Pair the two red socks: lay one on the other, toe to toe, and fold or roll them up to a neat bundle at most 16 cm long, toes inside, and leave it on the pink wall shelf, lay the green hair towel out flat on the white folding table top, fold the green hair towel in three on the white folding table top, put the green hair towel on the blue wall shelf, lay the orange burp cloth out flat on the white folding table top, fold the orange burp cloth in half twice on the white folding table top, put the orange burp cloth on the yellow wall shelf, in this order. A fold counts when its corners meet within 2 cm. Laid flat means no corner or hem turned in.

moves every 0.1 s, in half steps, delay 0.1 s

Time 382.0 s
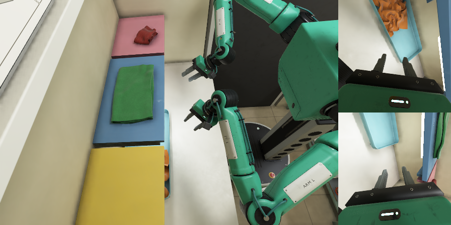C560 R508676401424565502435424501042e560608487 L510680337448585499430458557048e561668255

L486516503493514504500e505528505
R502498500 L476528503491522506500e512542508
L469538501487528507500e518552508
L465550500482534510500e523564511
L462556494476536512500e527570512
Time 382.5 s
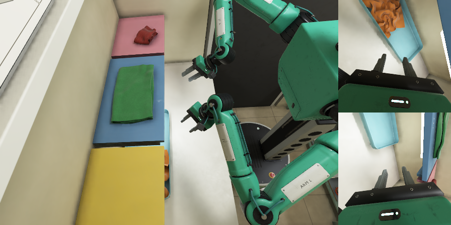C560 R508675401424565502435424501042e560608487 L505686338445584501440460569048e563676256

L463564490472538512500e534574513
L466568485468538513500e540574514
L469570482466538514500e542572513
L474568477466534512500e544566513
L483564477467530509500e542558513
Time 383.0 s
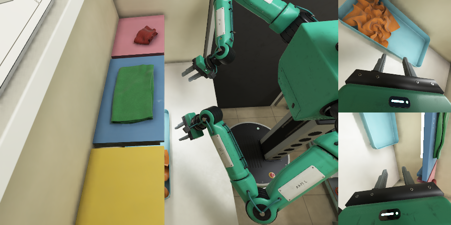C560 R508675401424565502435424501042e560608487 L495703335438578500471477593048e572694259

L489554480471526507500e536548513
L494542483477520505500e529536510
L497528486482512504500e518522506
L498512492
hold
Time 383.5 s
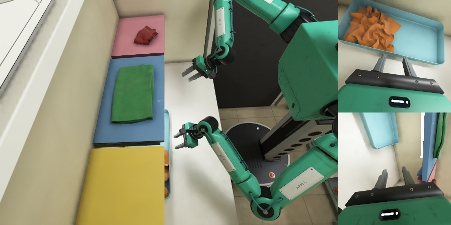C560 R508675401424565502435424501042e560608487 L492716330434575496492499600048e581705261

L502498500500500500500
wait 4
L500498500
hold
hold
hold
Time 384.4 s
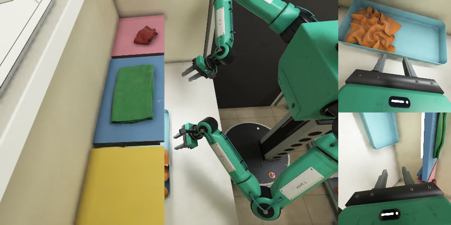C560 R508676401424565502435424501042e560608487 L492717329433574495493500600048e581705261

L475508499500502500503
L448516497500504500497
L434522496
L436522498500504500500
L440520497
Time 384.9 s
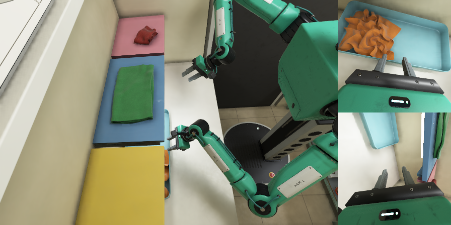C560 R508676401424565502435424501042e560608487 L481721329434575496495500600045e578704263

L442518497500504502497
L444522498500504502500
L444522498500504500500
L444522498499502496500
L446522496500502492500
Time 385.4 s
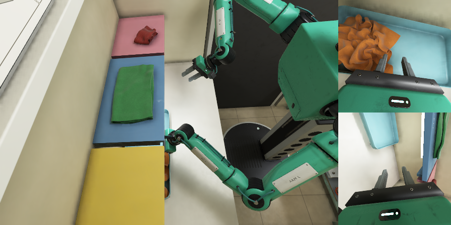C560 R508675401424565502435424501042e560608487 L465727328434575499498500600042e573703269

L446522496500500490500
L448520497499500488500
L451520499501500487500
L454520498502500489500
L458520497500500490500
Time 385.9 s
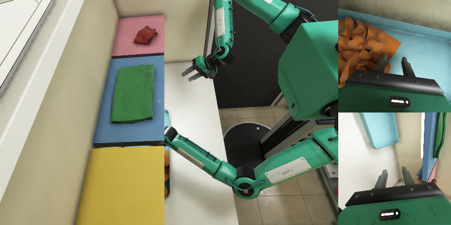C560 R508676401424565502435424501042e560608487 L451733327442582499498500600042e564698279

L463516498500500490500
L467512497500500490500
L470512496500500492500
L475510497500500492500
L477510499500500492500
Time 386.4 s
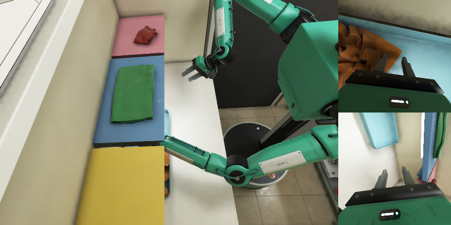C560 R508676401424565502435424501042e560608487 L441738326450586499498500600042e556691289

L479506498500500492500
L484504500499500494500
L494502499499500496500
L500498500
hold
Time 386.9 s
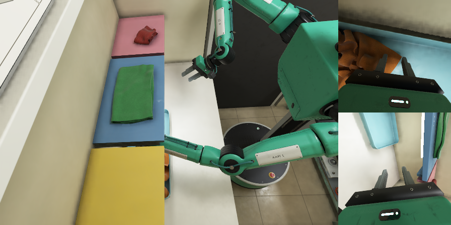C560 R508676401424565502435424501042e560608487 L437740326455589499498500600042e551684298

hold
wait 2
L503498497
L505498497
hold
hold
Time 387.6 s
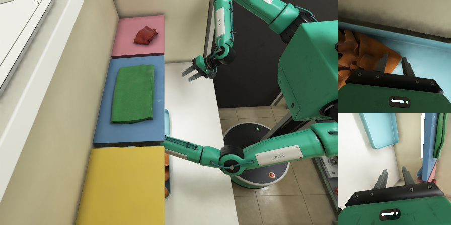C560 R508676401424565502435424501042e560608487 L437740326455589499498500600042e551684298

hold
L500506498
L497512495
L497514495
L497510495
L500506498
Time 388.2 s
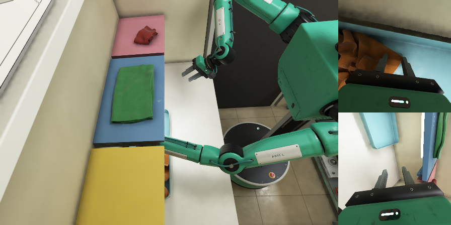C560 R508676401424565502435424501042e560608487 L436742325455589499498500600042e550683300

L500502498
hold
hold
hold
hold
L505500497500500500494
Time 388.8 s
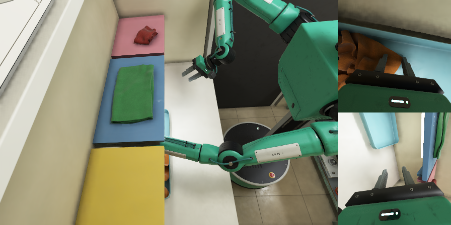C560 R508675401424565502435424501042e560608487 L435743325455589499498500600042e550682302

L505500497500500500490
hold
hold
L504500499500500500493
L503498497
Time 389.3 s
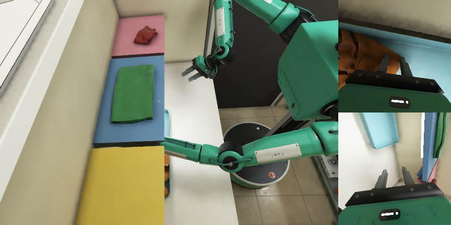C560 R508676401424565502435424501042e560608487 L435743325455589499498500600032e550683301

hold
hold
L504498499498500500496
L503498497
L505498497500500500494
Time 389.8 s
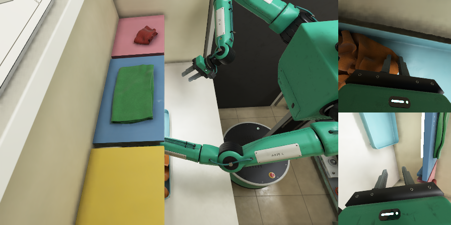C560 R508676401424565502435424501042e560608487 L435743325455589499498500600021e550683301

L505500495
hold
hold
L503500497500500500495
hold
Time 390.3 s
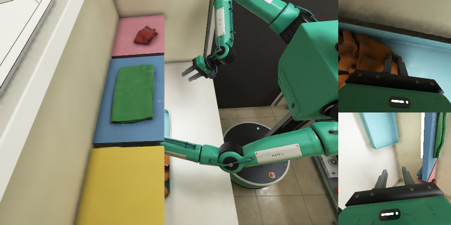C560 R508675401424565502435424501042e560608487 L435743324455589499498500600015e550683301

L503500497500500500496
hold
L504498499500500500497
hold
L504498499500500500504
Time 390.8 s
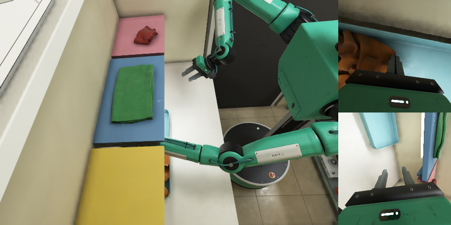C560 R508676401424565502435424501042e560608487 L435743324455589499498500600002e550683301

L504498499500500500495
hold
hold
hold
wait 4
L510490500501500504500
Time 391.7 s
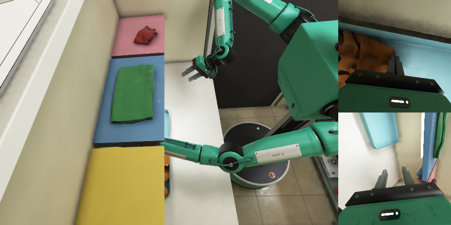C560 R508676401424565502435424501042e560608487 L435743324455589499498500600002e550683301

L516480500499500506500
L525474501500500508500e515520458
L530474504500500508500
L533474503500500508500
L536476504502500508500
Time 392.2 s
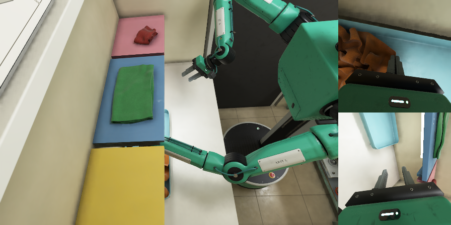C560 R508675401424565502435424501042e560608487 L440738325449586499498501600002e554688292

L538474504500498510500
L544474506500496510500
L555474506501496512500
L561474507501496512500
L565474506499496513500
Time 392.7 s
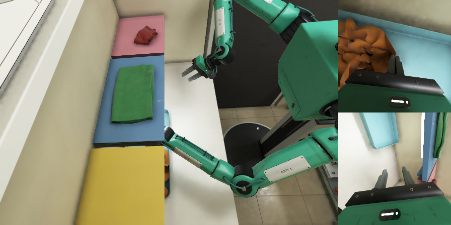C560 R508676401424565502435424501042e560608487 L451732326441581498496500600002e562695280

L565474508498496511500
L568472510500496510500e531518464
L566470510501496512500
L566468510499496515500
L566468512499496515500
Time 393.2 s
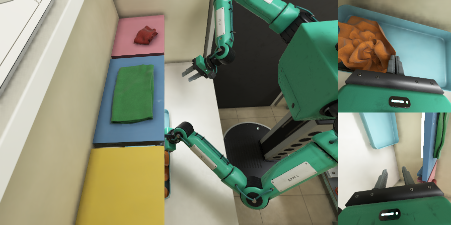C560 R508676401424565502435424501042e560608487 L468725329433574495493500600002e571702270

L566464512501494514500
L564460512501494514500
L564460512501494514500
L562460513499494515500e516510490
L558458514499494515500
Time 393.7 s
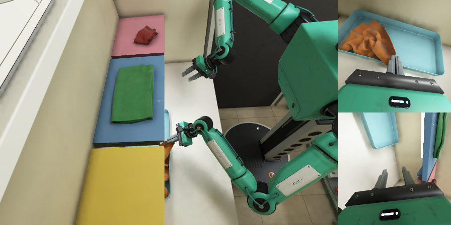C560 R508675401424565502435424501042e560608487 L485715332424565492488498599002e579707266

L554456513501492514500
L550454511511484514500
L545450510520476516500
L543444509522472518500
L541442509522470516500e496516538
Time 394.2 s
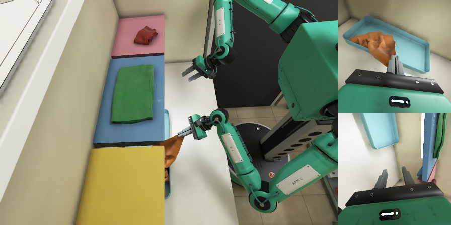C560 R508675401424565502435424501042e560608487 L498703336418555487476487596002e582711267

L537438510524470515500
L535436511524472517500
L535434509524472517500
L530436508522472516500e479504552
L519458504514482509500
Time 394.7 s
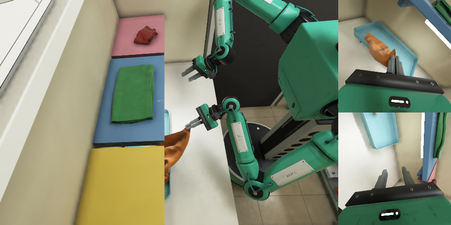C560 R508676401424565502435424501042e560608487 L507687338415547476456463582002e581715279

hold
hold
hold
L502498500
hold
L502498502
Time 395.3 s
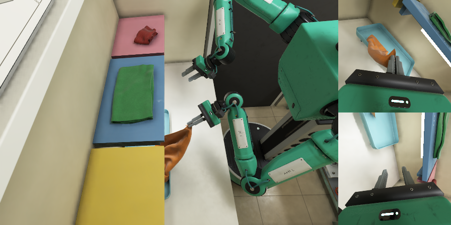C560 R508676401424565502435424501042e560608487 L508684339415545473453458578002e579714283

L500498502
hold
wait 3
R502496500 L504496499
R502488500e500492500 L502488500e500490500
R502476500e500480500 L502478500e500478500
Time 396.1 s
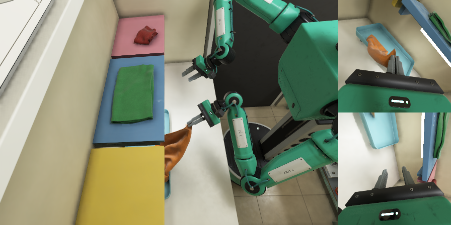C560 R508675401424565502435424501042e560608487 L508684339415545474453458578002e578714283

R504466499e498468498 L502466500e500466500
R504458499e500460498 L504458499e500460500
R503446497e500454500 L504446499e497454503
R502442498e502452502 L503442497e493452506
R502450500e500458500 L502450498e497456503
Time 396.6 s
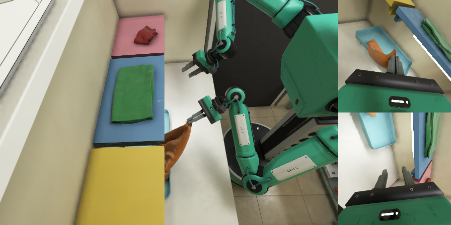C560 R508666401424565502435424501042e560599487 L508675339415545474453458578002e578706283

R502456500e498462500 L502458500e500458500
R502458500e498460500 L502458500e500458500
R502458500e498460498 L502458500e500458500
R504456499e498460498 L502456500e500458500
R503454497e498458500 L504454499e500456500
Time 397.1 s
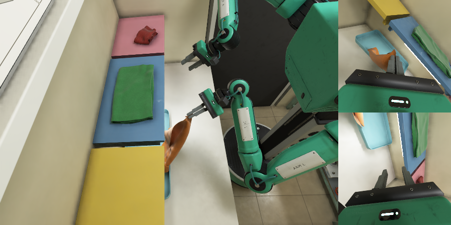C560 R508654401424565502435424501042e560588487 L508663339415546473453458578002e577694284

R502452498e500456500 L504452499e498456500
R502456500e500460500 L503456497e500458500
R504460499e498462500 L502460498e502460500
R504460499e498462498 L502458500e502458500
R502454500e498458498 L502454500e498456500
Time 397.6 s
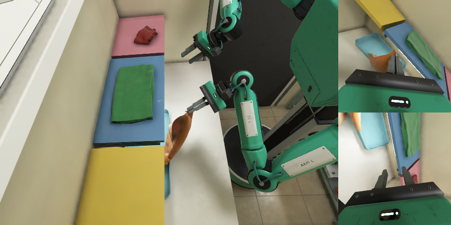C560 R508643401424565502435424501042e560577487 L508652339415546474453458578002e577683284

R502454500e500458500 L504454499e498456500
R504458499e498462500 L504458499e500458500
R503458497e498462498 L502458500e500458500
R502456498e498460498 L502458500e500458500
R502456500e498460500 L502456500e500458500
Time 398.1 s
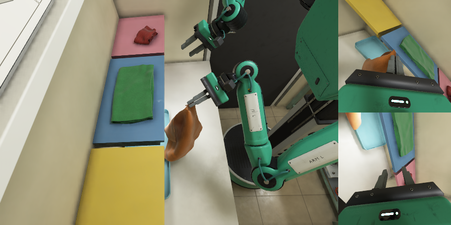C560 R508632401424565502435424501042e560566487 L508641339415546473453458578002e577672284

R504462499e498462498 L504462499e504460499
R504472499e495468497 L504472499e507466496
R504484499 L503484497
L502492498
hold
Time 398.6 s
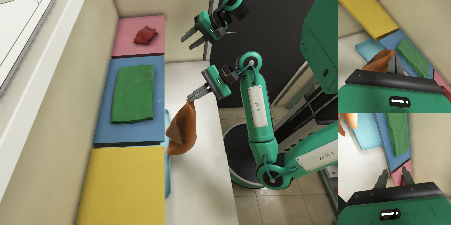C560 R508624401424564502436424501042e560557487 L508633339415545473453458578002e578663283

hold
R502496500
hold
hold
hold
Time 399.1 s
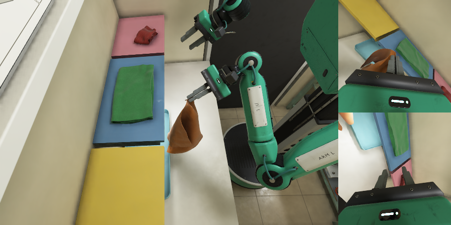C560 R508624401424565502435424501042e560557487 L508633339415546474453458578002e578664283

hold
hold
hold
hold
hold
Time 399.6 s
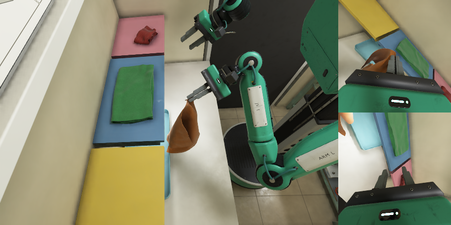C560 R508624401424565502435424501042e560557487 L508633339415546474453458578002e578664283

hold
hold
hold
hold
hold
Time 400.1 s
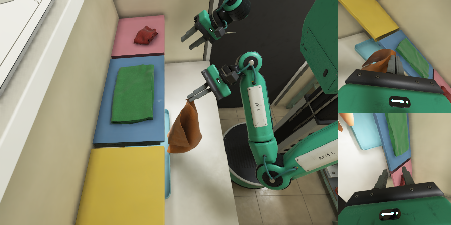C560 R508624401424565502435424501042e560557487 L508633339415545474453458578002e578664283

hold
hold
hold
hold
hold
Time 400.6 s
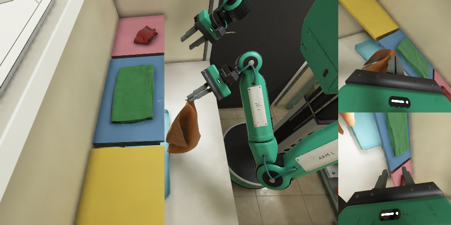C560 R508624401424565502435424501042e560557487 L508633339415546474453458578002e578664283

hold
hold
hold
hold
hold
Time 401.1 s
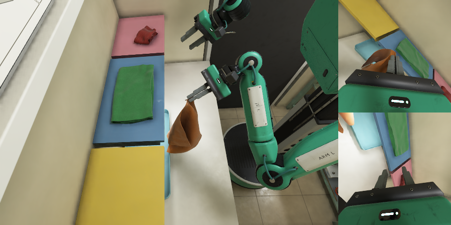C560 R508624401424565502435424501042e560557487 L508633339415546474453458578002e578664283

hold
hold
hold
hold
hold
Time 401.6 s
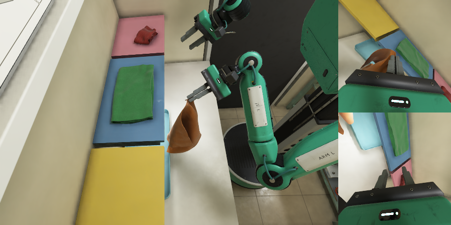C560 R508624401424565502435424501042e560557487 L508633339415546474453458578002e578664283

hold
hold
hold
hold
hold
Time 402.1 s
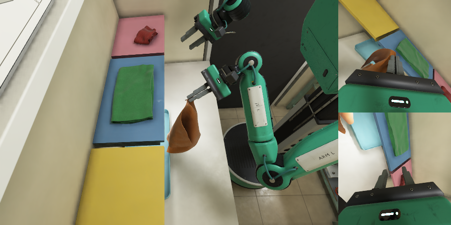C560 R508624401424565502435424501042e560557487 L508633339415545474453458578002e578664283

hold
hold
hold
hold
hold
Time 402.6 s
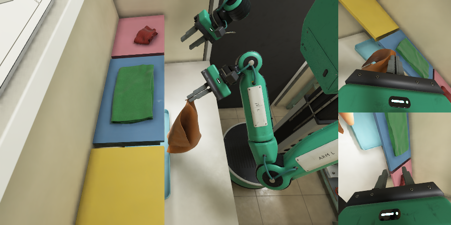C560 R508624401424565502435424501042e560557487 L508633339415546474453458578002e578664283

hold
hold
hold
hold
hold
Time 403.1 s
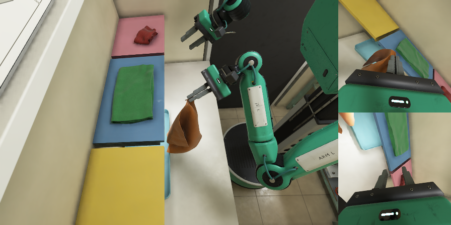C560 R508624401424565502435424501042e560557487 L508633339415546474453458578002e578664283

hold
hold
hold
hold
hold
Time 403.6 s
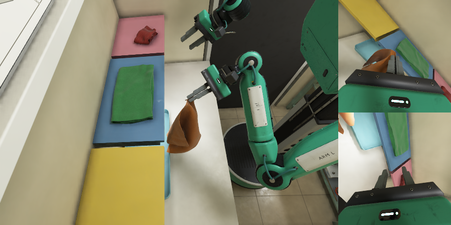C560 R508624401424565502435424501042e560557487 L508633339415546474453458578002e578664283

hold
hold
hold
hold
hold
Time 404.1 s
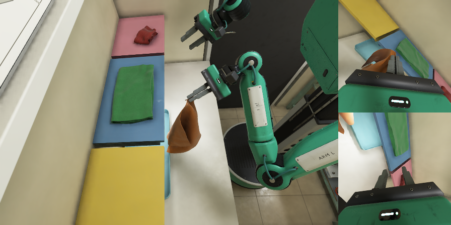C560 R508624401424565502435424501042e560557487 L508633339415546474453458578002e578664283

hold
B499502497
B498506488
B495513473
B493521458
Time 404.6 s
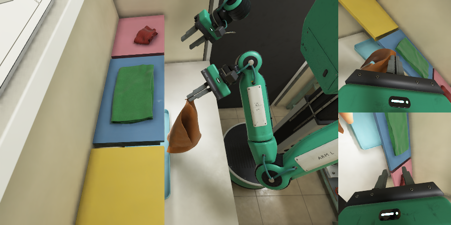C560 R509625403424565503435424502042e562557487 L507633340415546475454458579002e577664283

B491528446
B489534436
B488537428
R501498496 B488539424
B489539424
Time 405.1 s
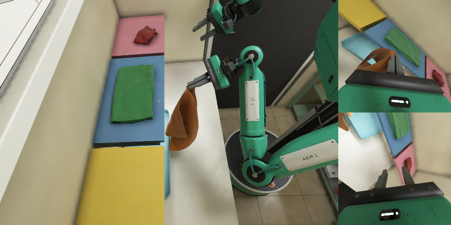C560 R523624416426565518437424515042e591557489 L509633355411546492471458586002e566664286

B489537427
B489534433
B490529443
B492523456
B495515470
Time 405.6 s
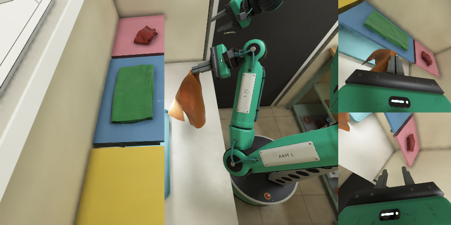C560 R542624429432565536443424530042e627557483 L514633374412546514493458591002e552664293

B498507485
hold
hold
hold
hold
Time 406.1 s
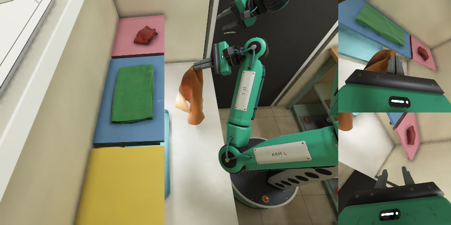C560 R547625432435565539444424533042e635557481 L516633378413546519498458591002e550664295

hold
hold
hold
hold
hold
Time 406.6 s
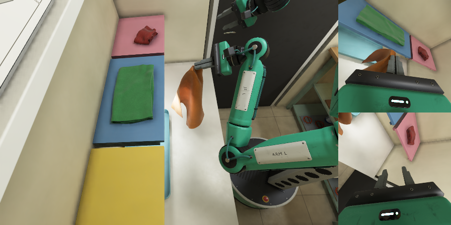C560 R547624432434564539445424533042e635557481 L516633378413546519498458591002e550664295

hold
hold
hold
hold
hold
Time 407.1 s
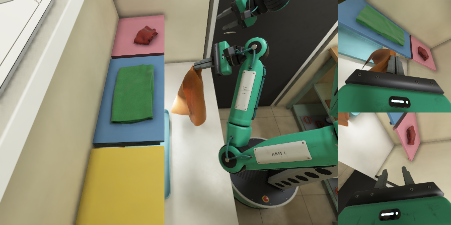C560 R547624432434565539445424533042e635557481 L516633378413546519498458591002e550664295

hold
hold
hold
hold
hold
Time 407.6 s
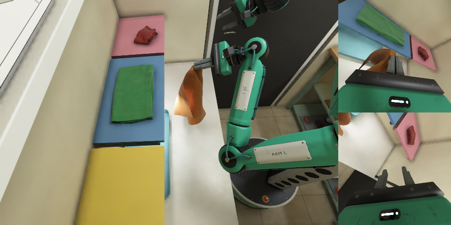C560 R547624432434565539445424533042e635557481 L516633378413546519498458591002e550664295

hold
hold
hold
hold
hold
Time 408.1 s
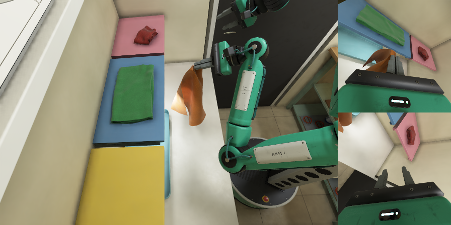C560 R547624432434565539445424533042e635557481 L516633378413546519498458591002e550664295

hold
hold
hold
hold
hold
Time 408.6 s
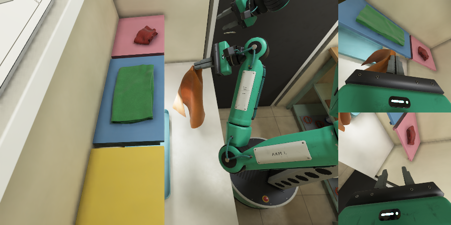C560 R547624432434565539445424533042e635557481 L516633378413546519498458591002e550664295

hold
hold
hold
hold
hold
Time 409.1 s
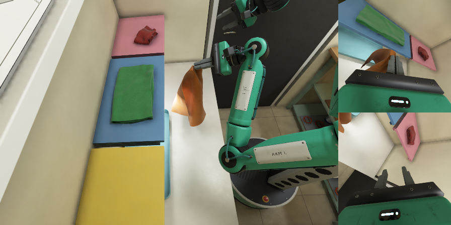C560 R547624432434565539445424533042e635557481 L516633378413546519498458591002e550664295

hold
hold
hold
hold
hold
